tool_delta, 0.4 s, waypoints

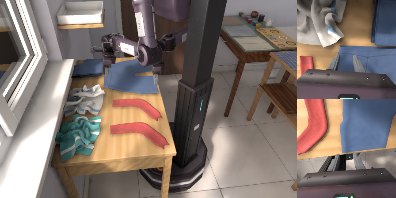R 44 728 1058, 0 100 0, -8 0 100, 40. L -247 725 1122, -17 99 -1, -8 0 100, 40. Base. Camera 1577, 0 64 77, 100 0 0

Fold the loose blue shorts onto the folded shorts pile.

R501505570500500496501 L493493575501491495500 B500500500
